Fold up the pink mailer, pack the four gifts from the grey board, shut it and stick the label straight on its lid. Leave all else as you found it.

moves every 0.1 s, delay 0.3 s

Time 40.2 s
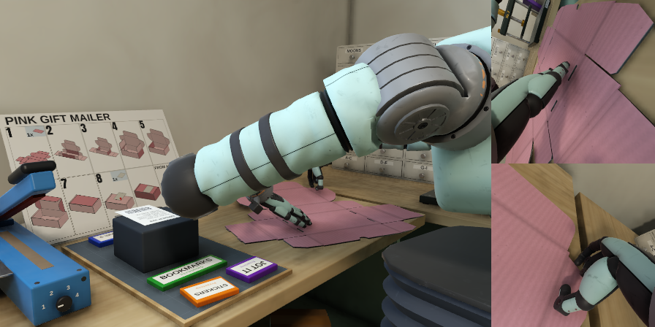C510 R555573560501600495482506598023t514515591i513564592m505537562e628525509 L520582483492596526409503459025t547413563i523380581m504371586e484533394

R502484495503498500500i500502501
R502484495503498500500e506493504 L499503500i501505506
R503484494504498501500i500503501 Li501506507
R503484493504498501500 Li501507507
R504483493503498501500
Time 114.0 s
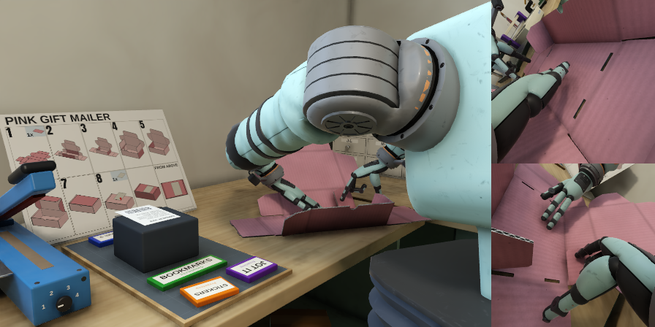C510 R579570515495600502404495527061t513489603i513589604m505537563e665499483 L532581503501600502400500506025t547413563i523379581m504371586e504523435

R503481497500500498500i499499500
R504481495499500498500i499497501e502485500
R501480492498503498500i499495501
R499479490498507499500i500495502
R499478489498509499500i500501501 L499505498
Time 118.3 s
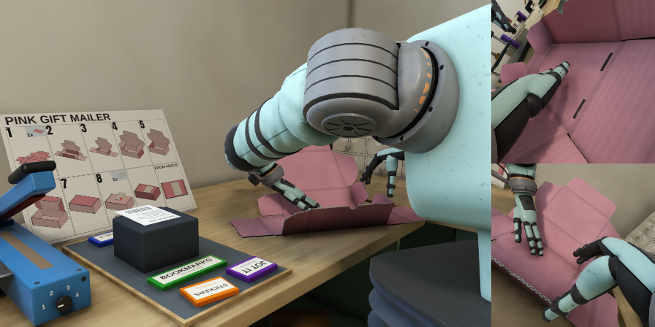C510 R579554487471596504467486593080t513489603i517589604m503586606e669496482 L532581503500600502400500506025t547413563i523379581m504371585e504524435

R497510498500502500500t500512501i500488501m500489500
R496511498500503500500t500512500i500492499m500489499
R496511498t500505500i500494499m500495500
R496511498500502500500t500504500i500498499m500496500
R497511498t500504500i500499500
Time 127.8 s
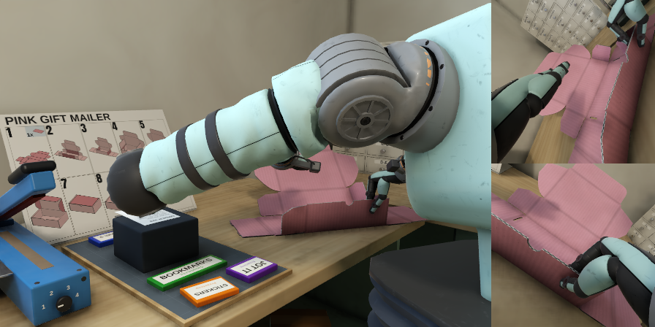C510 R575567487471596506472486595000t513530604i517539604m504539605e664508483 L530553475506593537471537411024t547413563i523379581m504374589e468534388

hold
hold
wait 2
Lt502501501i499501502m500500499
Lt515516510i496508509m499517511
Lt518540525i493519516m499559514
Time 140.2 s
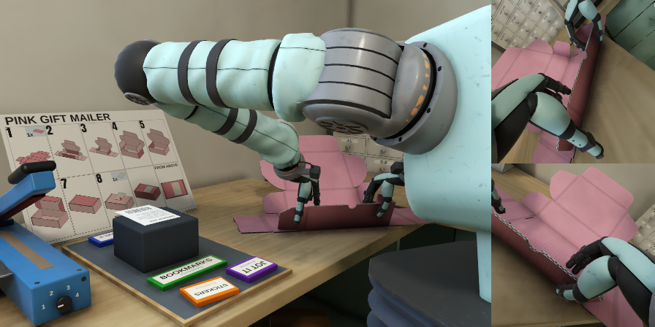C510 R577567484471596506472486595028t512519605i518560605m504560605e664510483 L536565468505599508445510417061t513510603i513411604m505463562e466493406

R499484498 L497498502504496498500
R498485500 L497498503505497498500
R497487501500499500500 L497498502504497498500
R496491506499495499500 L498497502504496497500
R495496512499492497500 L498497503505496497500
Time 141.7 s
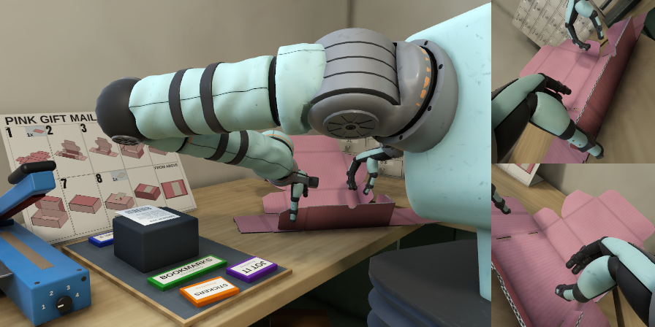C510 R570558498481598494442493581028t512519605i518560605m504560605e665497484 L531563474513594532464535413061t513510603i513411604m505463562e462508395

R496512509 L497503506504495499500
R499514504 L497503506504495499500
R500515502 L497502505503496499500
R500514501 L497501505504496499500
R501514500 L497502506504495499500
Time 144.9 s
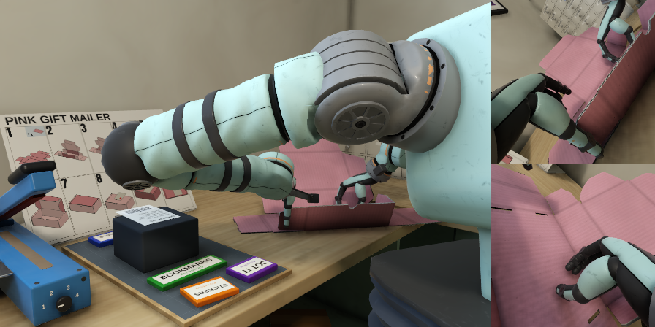C510 R567575506485598491431496572025t513520604i517556604m504559605e659505485 L527566481511588546481548414061t513510603i513411604m505463562e464522393

R500507499 L500499501
Rt500502500 L500498504500502500500
Rt500504500i500499500 L500497508500504500500
Rt501505500 L500496509500504500500
Rt501506500i500498500m500499500 L500496510500504500500
Ri500499500 L501496511500507500500
Rt500504500 L503496513500510500500
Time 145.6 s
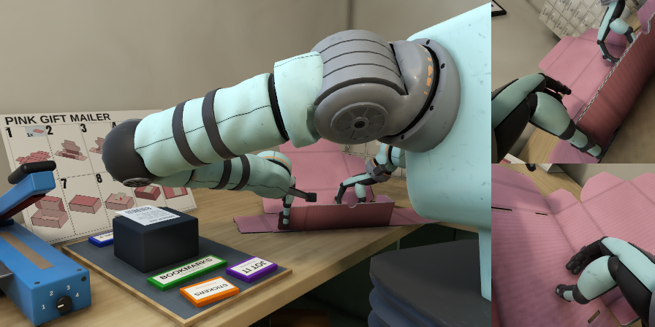C510 R567575506485598491431496572026t513519604i517557604m504559605e659506485 L527566484512588546477547415061t513511603i513411604m505463562e464520395

Rt500503500i500501500 L505496514500510500500
Rt500502500i500502500m500501500 L508496514500510500500
Rt500501500 L509496511500508500500
L508496509500506500500t500498501
Ri500501501m500501501 L507497508500506500500
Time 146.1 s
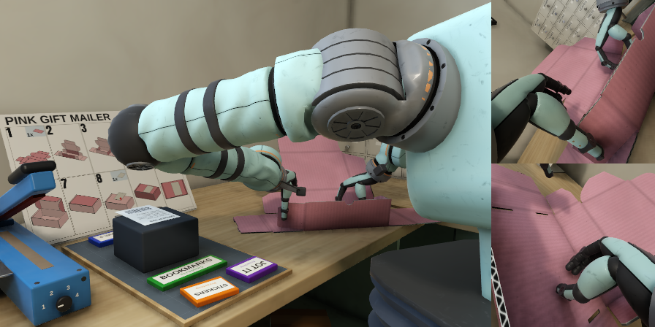C510 R567575505485598491431496572024t512520604i517556604m504558604e659505485 L529564490519588544464548420062t513512603i513411604m505463562e465514401

L507497506500506500500t500497501
Rt501503500 L508497505499506500500
Rt501502500 L510497504499506500500
L510497504500506500500t500497501
Rt500501501 L509497503500506500500
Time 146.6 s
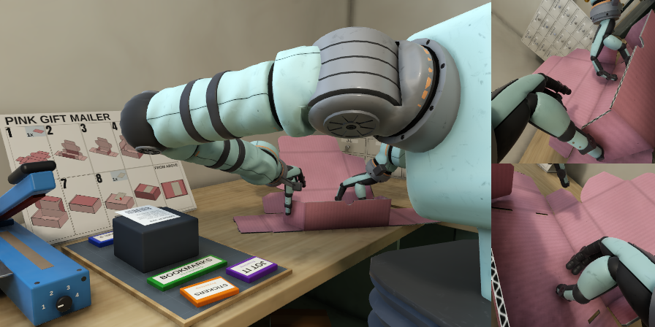C510 R567575505485598491431496572026t512520604i517558605m504558605e659505485 L533563494525588541454548425062t513512603i513411604m505463562e468510408

L509498501500505500500t501497501
L511498501500505500500
L511498501500505500500
Ri500501500 L511498501500505500500
L511500500500505500500
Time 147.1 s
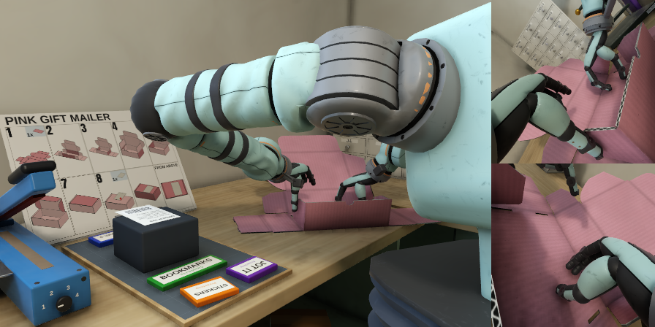C510 R567575506485598491431496572026t512520604i517558605m504558605e659505485 L539562496529588538446548431060t512510603i513411604m505463562e470506413

L511500499500505500500
Rt501500500 L512500499500505500500
L512501499499505500500t502499501
L510501498499504500500
L510501496500504500500
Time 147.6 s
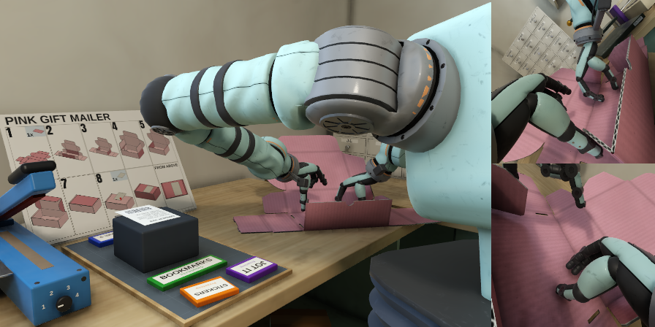C510 R567575505485598491431496572026t512520604i517559605m504558605e659505485 L545562496533588535439548436060t512510603i513411604m505463562e473505417

L510501494500504500500
L510501493500504500500
L509501493500503500500
L509501493500503500500t502500500
L508502492500503500500t501500500
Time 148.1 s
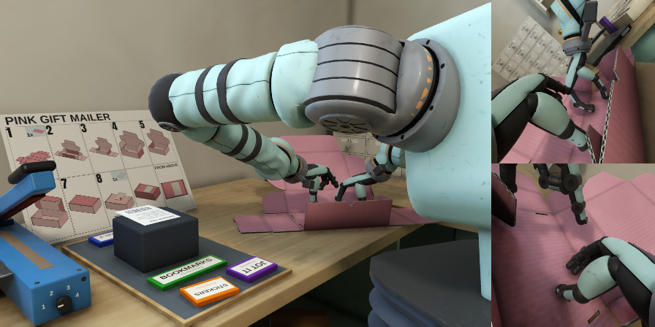C510 R567575506485598491431496572026t513520604i517559605m504558605e659505485 L551563493535588532434547441060t513510604i513411604m505463562e475504419

L506502492500503500500t501501500
L503500495
hold
hold
hold
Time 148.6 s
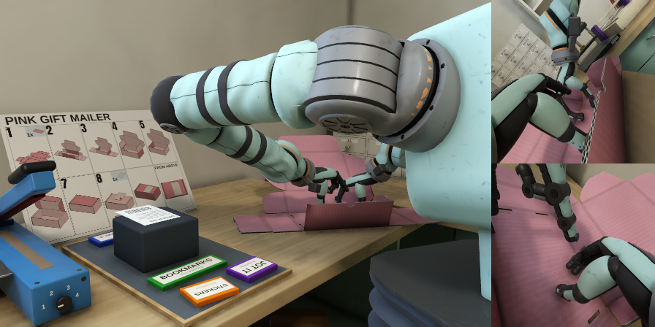C510 R567575506485598491431496572026t513520604i517559605m504558605e659505485 L555564489537588530431547446060t513510603i513411604m505463562e475505419

hold
L500500501
hold
Lt500501500
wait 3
L497494503499499501500
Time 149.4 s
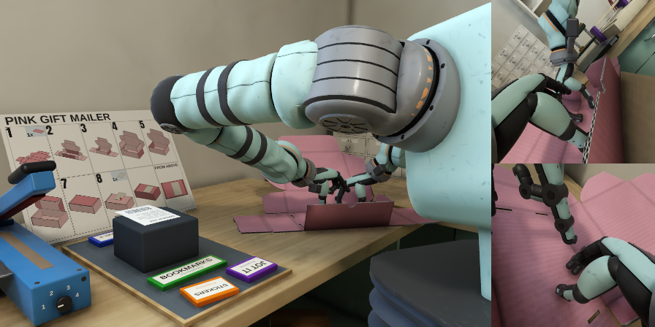C510 R567575506485598491431496572026t513520604i517559605m504558605e659505485 L555564489537588530431547445061t513510603i513411604m505463562e475505419

L494488505497499503500
L492485505497499503500
L491486505497499504500
L490488505496499505500
L490490505494498506500
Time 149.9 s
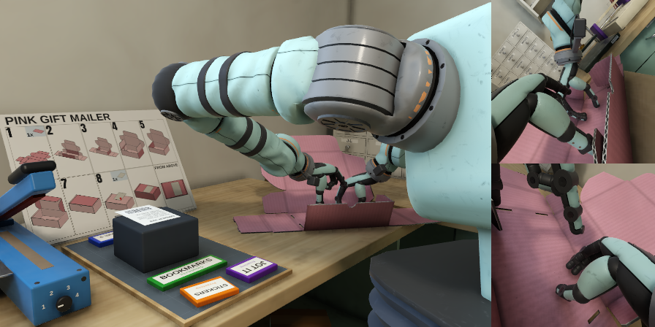C510 R567575506485598491431496572026t513520604i517559605m504558605e659505485 L553560491534590528430544443061t513511603i513411604m505463562e476497421

L490491506494497507500
L490490507494497507500
L490491506493497507500
L488493506494496507500
L482495505495496506500
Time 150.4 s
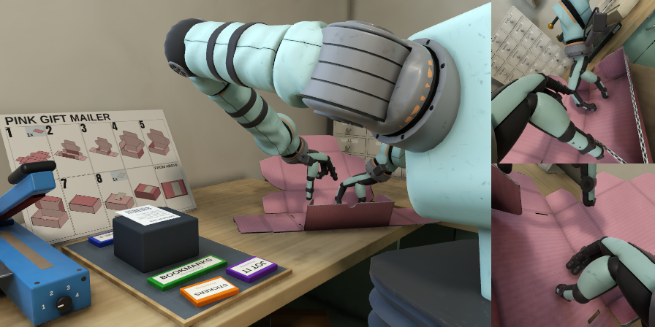C510 R567575506485598491431496572026t513520604i517559605m504558605e659506485 L547555494523595520428530437061t513511603i513411604m505463562e483478425

L475497505495496505500
L474497507495497505500
L475497508496497504500
L475497507496496504500
L474498505496496505500
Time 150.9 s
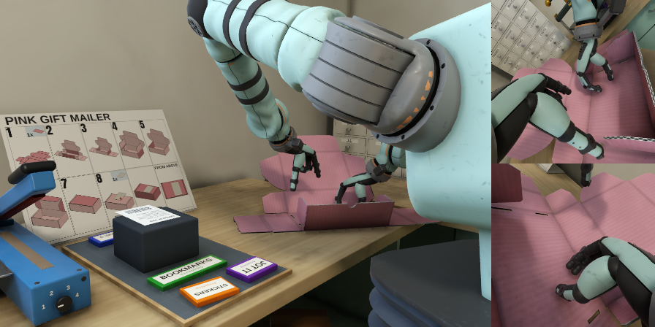C510 R567575506485598491431496572026t513520604i517559605m504558605e659506485 L536553497511599511431516430061t513511603i513411604m505463562e491465427

L475499505496496504500e508496503
L476500506496496504500e505500503
L475501507496496504500e504502504
L475500507496496504500e503503504
L476499505496496504500e502504504
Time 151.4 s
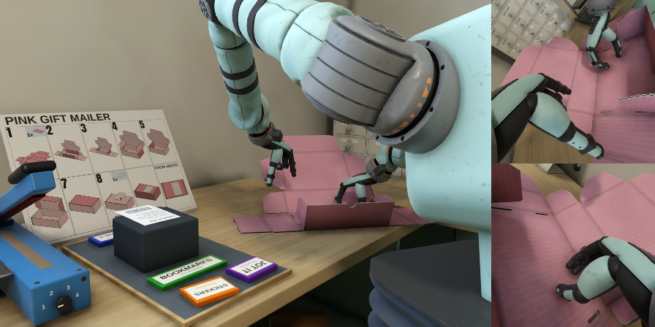C510 R567575506485598491431496572026t513520604i517559605m504558605e659506485 L521552500504600504435505424061t513511603i513411604m505463562e495462428

L476500505496496504500e502506505
L481506507496497503500e501511506
L487512509497498502500e499518508
L489513511499498502500e499520508
L489514511499498502500e499522508
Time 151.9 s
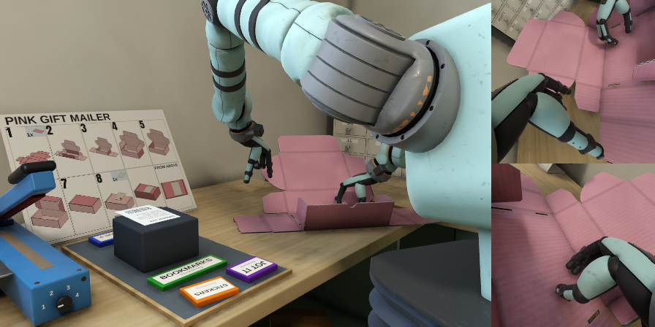C510 R567575506485598491431496572026t513520604i517559605m504558605e659505485 L508554503497600495441495420061t513511603i513411604m505463562e496465430

L489513511498498502500e500522508
L490515510499497501500e500524508
L498521510e500529508
L507521510e501528507
L517515507500500501500e503519506
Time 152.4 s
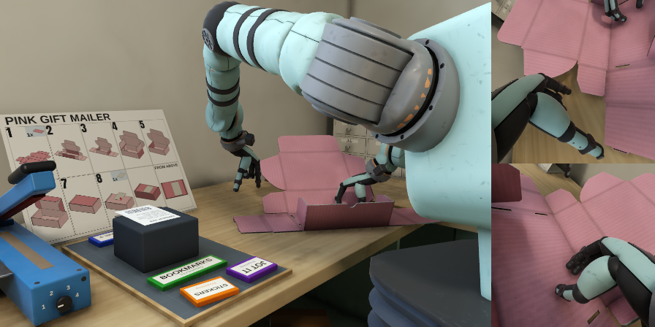C510 R567575506485598491431496572026t513520604i517559605m504559605e659506485 L502562509495600492444490417061t513511603i513411604m505463562e495477434

L523505504e505507505
L516500502
hold
hold
hold
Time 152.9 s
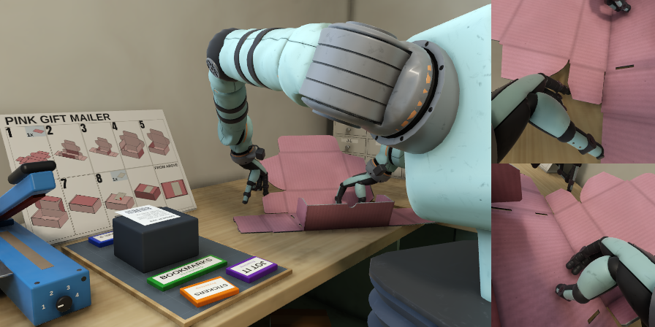C510 R567575506484598491431496572026t513520604i517559605m504558605e659506485 L510568512494599492445490417061t513511603i513411604m505463562e497484436

L502500493
L505501487
L506502484
L505503483i502502501
L503501486500502499500
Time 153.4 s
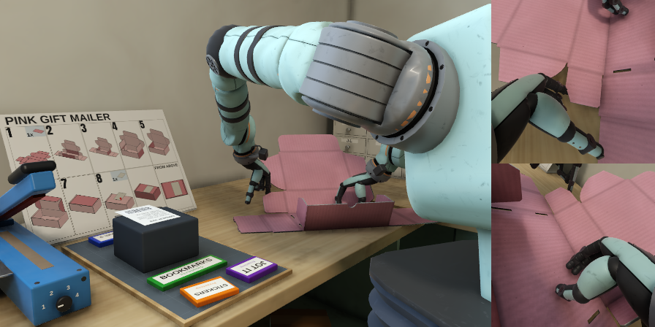C510 R567575506485598491431496572027t513520604i517559605m504558605e659506485 L511568510494600492445490417062t513511603i511409603m505463562e496481435

L501499489501503498500i502502501
L500499489502504498500
L501498490502504499500
L503497491502503499500
L504497492502503498500
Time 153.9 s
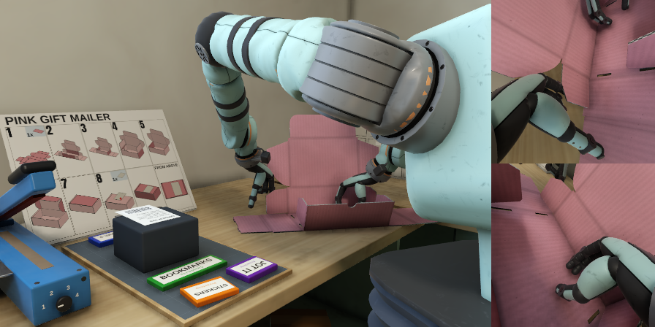C510 R567575506484598491431496572026t513520604i517559605m504558605e659506485 L512569503496600495442494419061t513511603i513411604m505463562e490478431

L504497492502504498500
L505497493502504498500
L510496494503505497500
L514494496504505497500
L514495499503504497500
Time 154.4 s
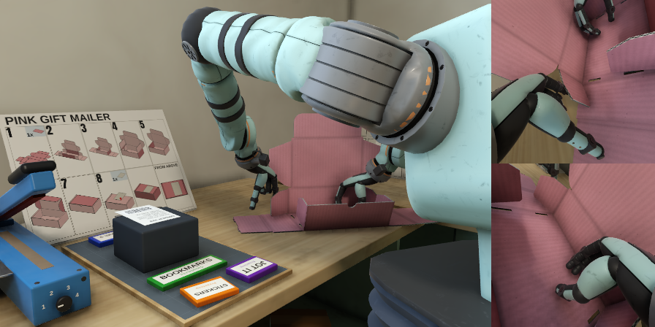C510 R567575506485598491431496572026t513520604i517559605m504558605e659506485 L515567499499600499437499422061t513511603i513412604m505463562e486477428

L512497501501504498500i500499500
L511498501501503499500
L511498501501502499500i501497499
L510499503500502499500
L510500506500502500500i501496499
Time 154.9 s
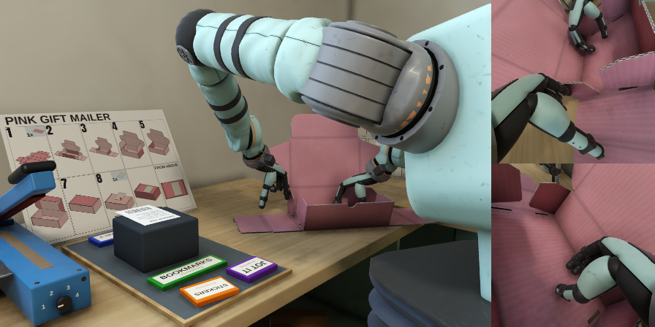C510 R567575506485598491431496572026t513520604i517559605m504558605e659506485 L521566498503600504431505427060t513511603i512413605m505463562e485478427

L510501507500502500500
L509501507i501496498
L508501506500501500500i501497499
L506502506500502500500
L506502505i500498499
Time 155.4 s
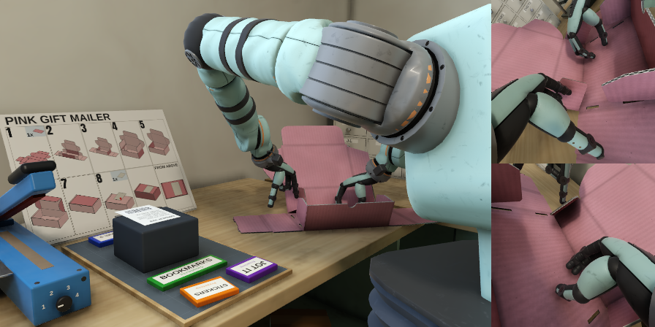C510 R567575506485598491431496572026t513520604i517559605m504558605e659506485 L527566501504600504429505430061t513511603i513411604m505463562e488480430

L506502506500501500500
L506504507500501501500
L505506508500501501500
L504506507500501500500i500499500
L503505505500501500500i499500500
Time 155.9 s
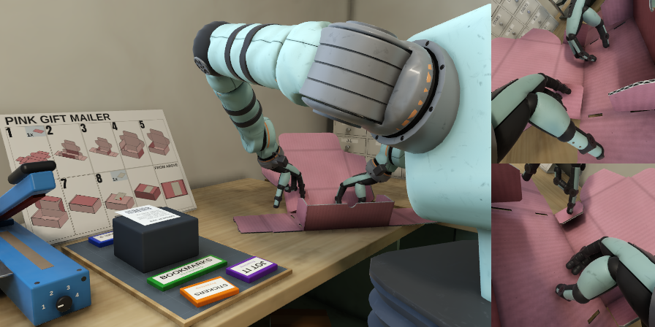C510 R567575506485598491431496572026t513520604i517559605m504558605e659506485 L530568505503600503427505432062t513511603i513410603m505463562e492482433

Li500501500
L500501500i500503500
Li500503501
Li500504501
Li500505502
